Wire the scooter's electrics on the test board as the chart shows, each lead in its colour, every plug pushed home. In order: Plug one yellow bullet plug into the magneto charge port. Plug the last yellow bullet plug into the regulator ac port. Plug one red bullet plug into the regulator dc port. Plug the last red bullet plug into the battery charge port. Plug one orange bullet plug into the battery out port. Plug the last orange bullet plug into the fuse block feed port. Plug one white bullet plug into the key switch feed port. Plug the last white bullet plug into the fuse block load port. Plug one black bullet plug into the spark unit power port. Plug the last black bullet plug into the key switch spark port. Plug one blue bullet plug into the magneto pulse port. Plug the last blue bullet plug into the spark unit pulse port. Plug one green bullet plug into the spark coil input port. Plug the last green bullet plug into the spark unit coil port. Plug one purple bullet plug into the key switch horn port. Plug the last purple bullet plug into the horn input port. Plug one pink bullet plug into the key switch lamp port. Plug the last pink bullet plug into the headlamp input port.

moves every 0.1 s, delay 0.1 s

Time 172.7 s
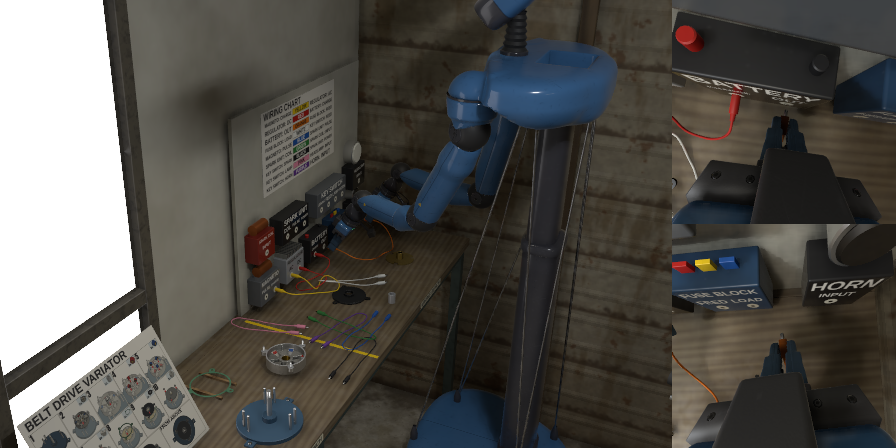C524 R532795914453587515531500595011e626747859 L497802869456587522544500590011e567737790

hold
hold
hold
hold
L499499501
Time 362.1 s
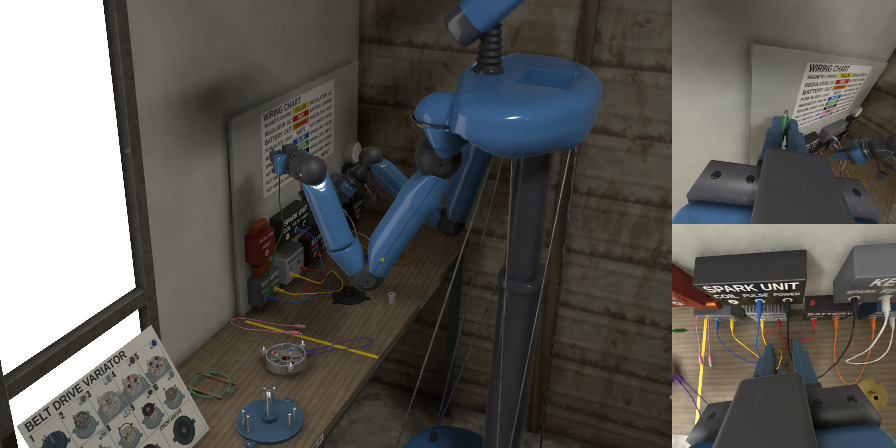C524 R497750828448584515528500596026e590746800 L457673751454514588589500546011e519737699

hold
hold
hold
hold
hold
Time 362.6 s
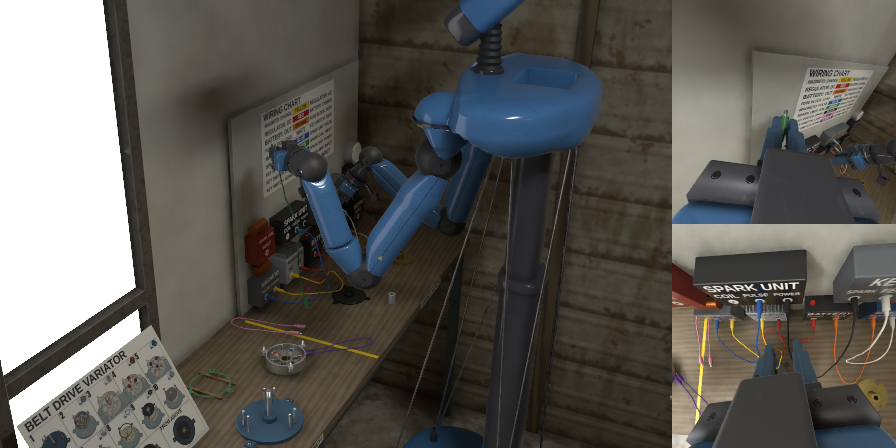C524 R497750828448584515528500596026e590746800 L457672751454513588588500547011e519737699

hold
hold
hold
hold
R500500500500500500514 L500499500
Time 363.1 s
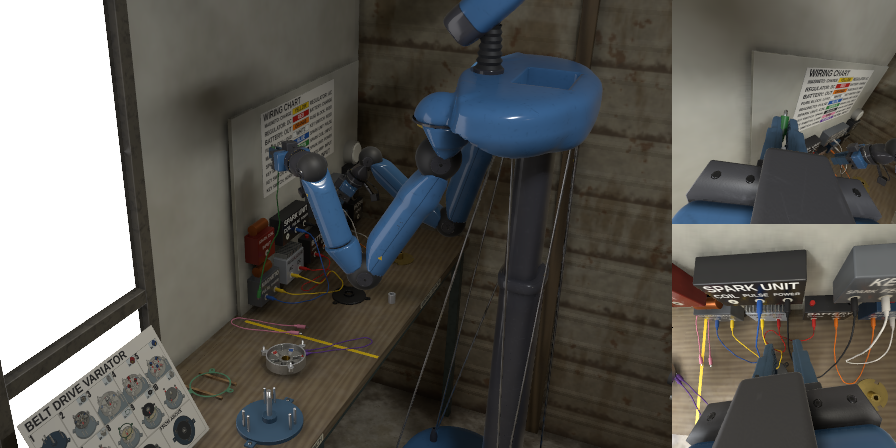C524 R497750828448584515528500596026e590746800 L457672751454513588588500547011e519737699

R501500499498502501500 L500497502500499500500
R501499498495504502500 L500495503500498500500
R501499496492506502500 L500492505500498500500
R502499495490508503500 L500490506500497500500
R502499495489510503500 L499489507500497500500
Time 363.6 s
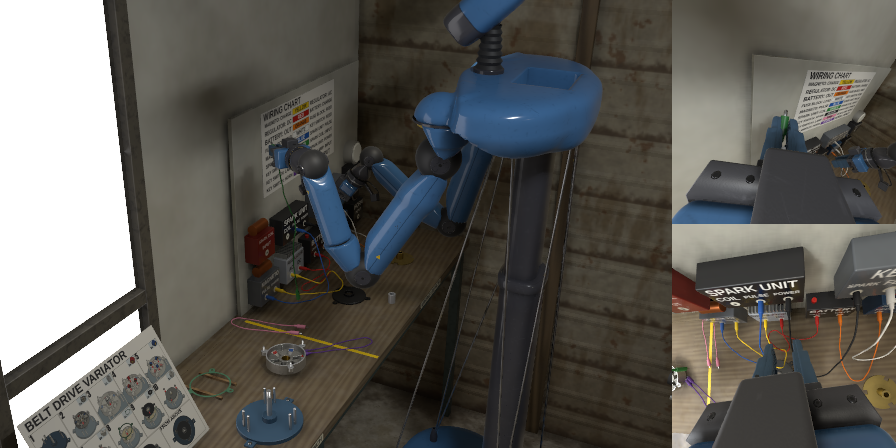C524 R497750826447584511534509593026e591746800 L457670753451513586587500549011e516735701

R502499495489511504500 L499489508500497500500
R502499495489511504500 L499489508500496500500
R502499495489511504500 L500489509500496500500
R501499495489512505500 L500489509500496500500
R501499495489512505500 L500488509500496500500
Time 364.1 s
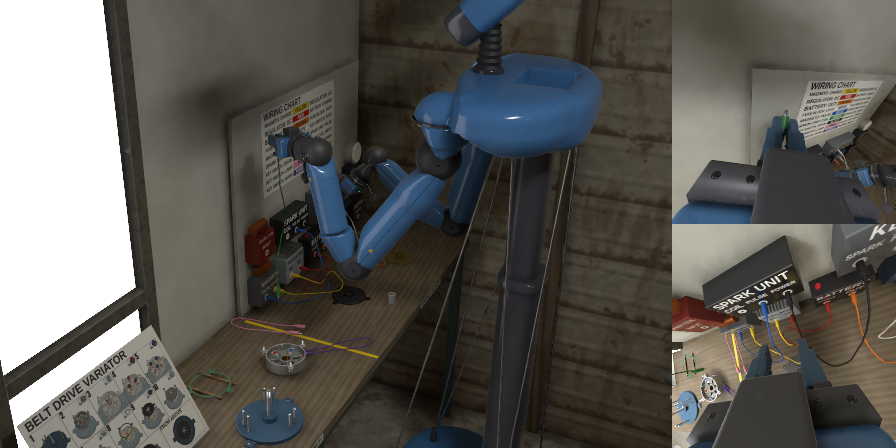C524 R498749824442582505552531580040e595747799 L456664758446513583584500555011e512732706

R501499495490511504500 L500489509500497500500
R501500495489511504500 L500490509500497500500
R501500495488511504500 L500490509500496500500
R501499496488510503500 L501489510500496500500
R501499495487509503500 L502490510500496500500
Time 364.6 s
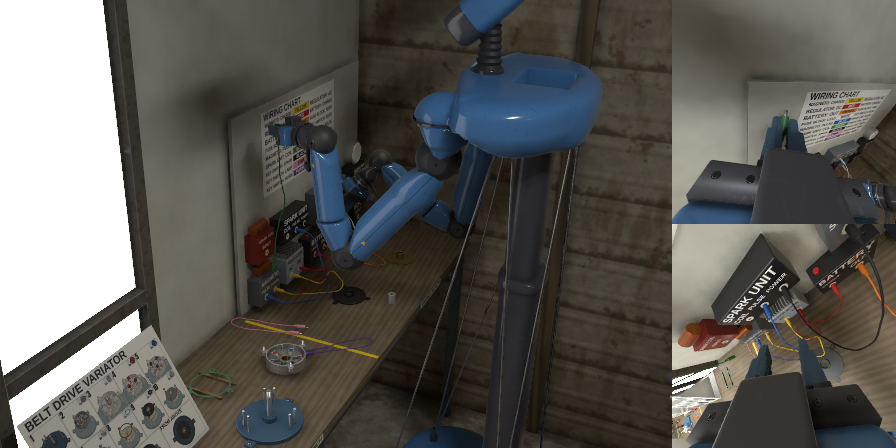C524 R498749821437578501564551558040e599747798 L456658763440513579580500561011e508728713

R501499495487509503500 L502490510499496500500
R501500495487509502500 L502490510499496500500
R501500495487509501500 L502492510500496499500
R501500495487510500500 L503492511500496500500
R501500495488511499500 L503492511500496500500
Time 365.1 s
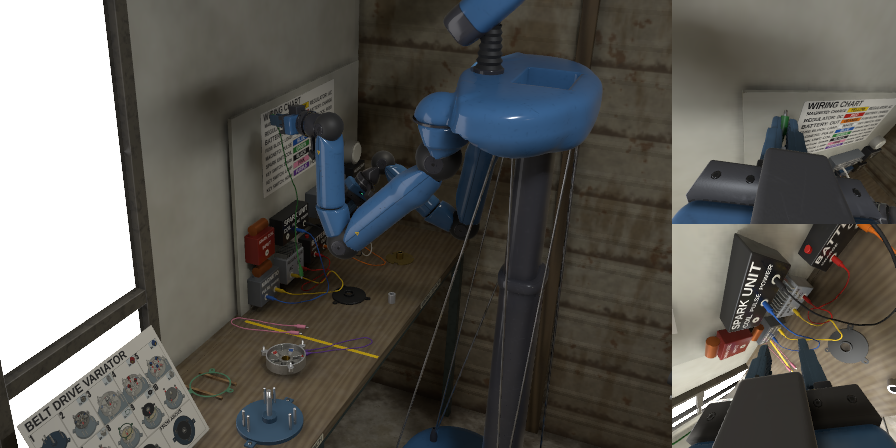C524 R499749818434575494570564531040e601747798 L457653769434514574575500566011e506723722

R501501496488510499500 L503492511500495500500
R501501496487510499500 L503494511500495500500
R500501496487510500500 L504494511500496500500
R500500495487509501500 L505494511499496500500
R500500495486508502500 L505494511499496499500
